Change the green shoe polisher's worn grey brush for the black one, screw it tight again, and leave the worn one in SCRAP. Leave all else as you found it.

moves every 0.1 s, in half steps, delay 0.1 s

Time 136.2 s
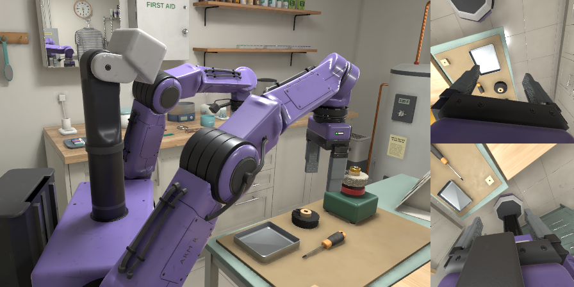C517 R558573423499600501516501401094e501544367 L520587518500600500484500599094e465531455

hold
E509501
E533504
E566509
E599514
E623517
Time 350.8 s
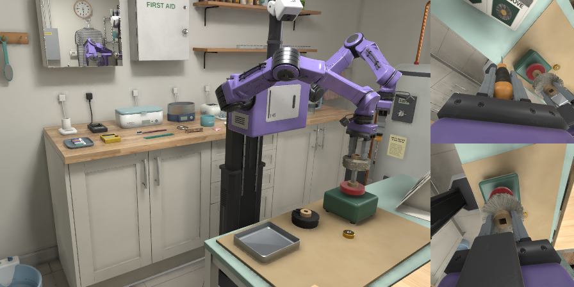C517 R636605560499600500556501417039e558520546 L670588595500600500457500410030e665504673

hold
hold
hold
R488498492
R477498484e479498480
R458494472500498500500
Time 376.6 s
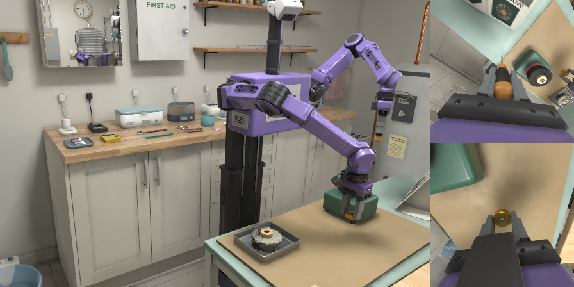C517 R619642517499600501556501417038e547546527 L670588595500600500457500410030e665504673

R497404505
R500404504
R500406504
R501408507e483456507
R502414514e485460508
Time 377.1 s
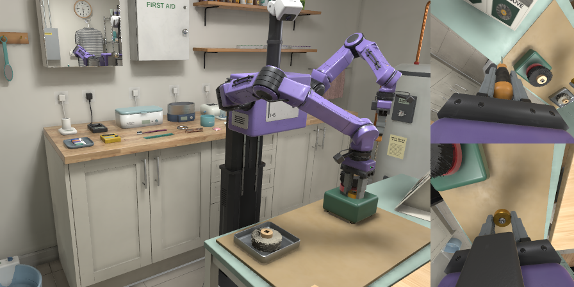C517 R619625518499600501556501417038e543534528 L669588595500600500457500410030e665504673

R506422523e488464510
R512438538
R520452550
R526468564
R531480576
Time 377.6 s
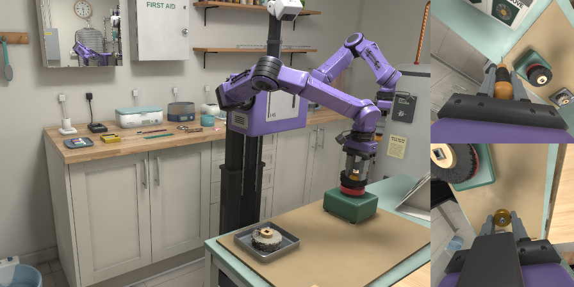C517 R621610524499600501556501417038e541527530 L669588595500600500457500410030e665504673

R532490583
R534494589
R533498590e537490528
R531498590e537492528
R532504588e541496530
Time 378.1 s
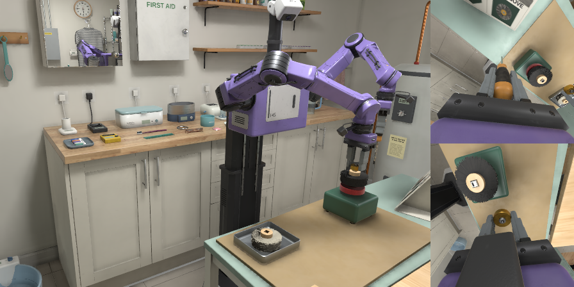C517 R627608539499600501556502417038e548523536 L669588595500600500457500410030e665504673

R532510583e543498531
R530518573e542504528
R525522562e537506525
R520522546e529510519
R514520534e522510513
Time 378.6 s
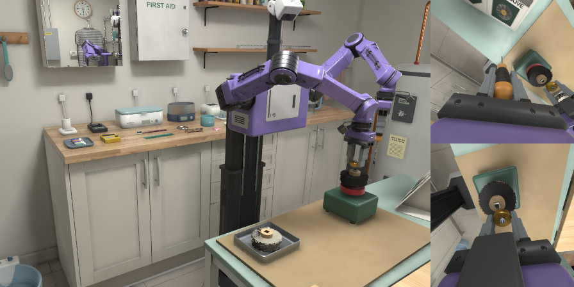C517 R633611556498600501556502417038e556523542 L670588595500600500457500410030e665504673

R507512521
hold
hold
hold
hold
hold
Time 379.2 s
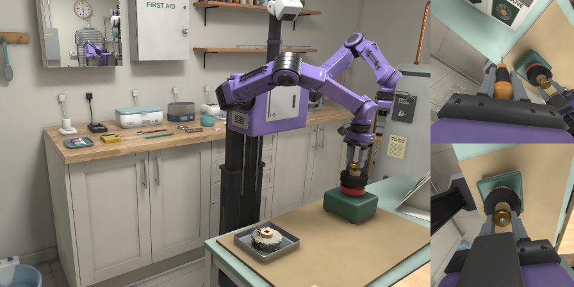C517 R635613559499600501556502417038e559524543 L670588595500600500457500410030e665504673

R500502500
R502504501
R504508502498500499500
R504508502
R504508502
R502506501
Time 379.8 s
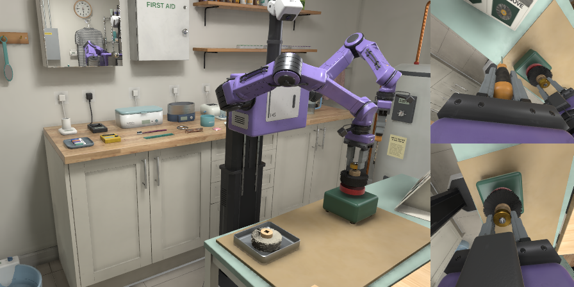C517 R635615560499600501556501417038e559524544 L670588595500600500457500410030e665504673

R500506500
R500506500
R500508500
R500508500
R500508500
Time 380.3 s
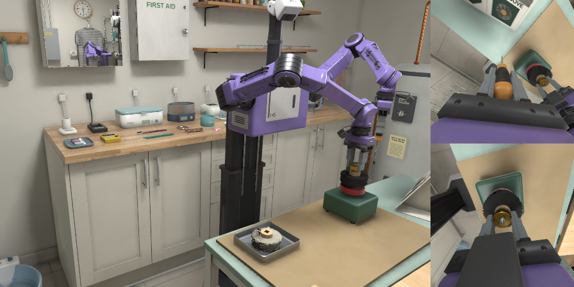C517 R636616560499600500556501417038e560525544 L669588595500600500457500410030e665504673

R498506499
R499506502
R499508502
R501508503
R501506503
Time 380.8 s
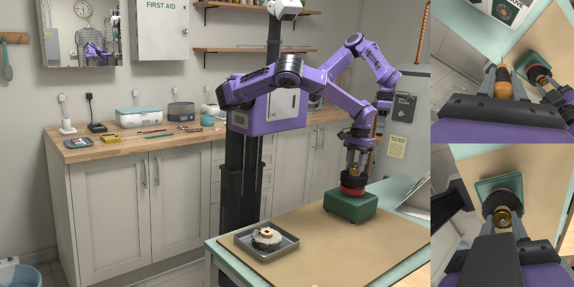C517 R635618559499600500556501417038e560526544 L669588595500600500457500410030e665504673

R501506503
R499498502
hold
hold
hold
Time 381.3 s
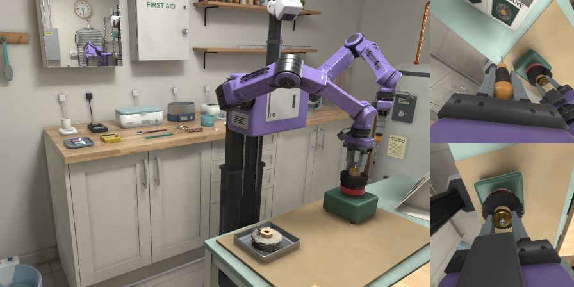C517 R635618559499600500556501417038e561526544 L669588595500600500457500410030e665504673

hold
hold
R501500503500500500522
hold
hold
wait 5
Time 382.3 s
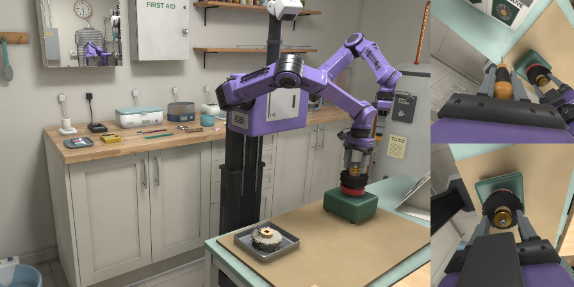C517 R636618560499600500556501417060e561526544 L670588595500600500457500410030e665504673

hold
hold
R498494499 L500496500500496500500
R498488499 L500494500500490500500
R498480499 L500490500500482500500
R499472497500498500500 L498488499500476500500
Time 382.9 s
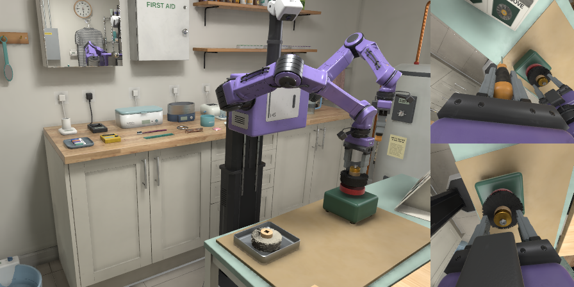C517 R635617560499600500556501417060e560525544 L670588595500600500458500409030e664504673

R500464496 L498484499500468500500
R500458496 L500482500500462500500
R498458495 L500480500500458500500
R497458496503500499500 L501478498500456500500
R494462495504500496500 L499476497500454500500
